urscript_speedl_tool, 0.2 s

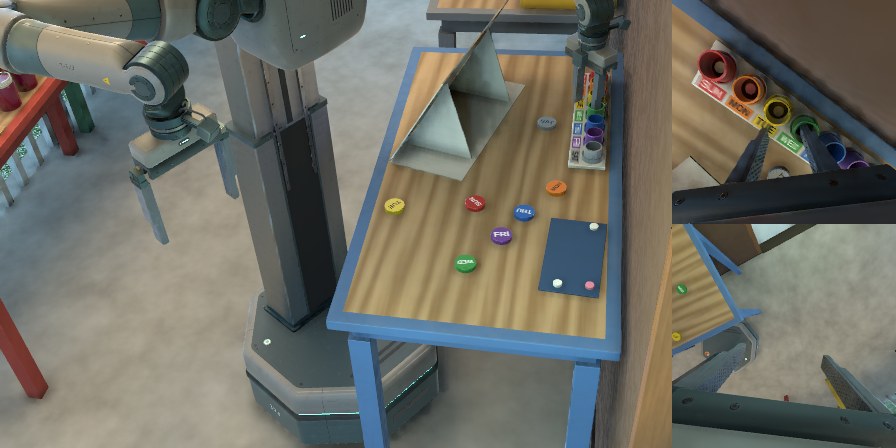R -322 898 1040, 0 100 0, -74 0 -68, 128. L 478 1319 1818, 0 100 0, 51 0 -86, 52. Base. Camera 1356, -8 67 74, 99 11 0

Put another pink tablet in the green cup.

speedl(in_tool([0.000, 0.000, 0.000, 0.00, 0.00, 0.00]), a=5) # right
rq_move(0) # right
speedl(in_tool([0.010, 0.000, -0.094, 0.00, 0.00, 0.00]), a=5) # left
rq_move(151) # left
set_base([0.000, 0.000, 0.00])
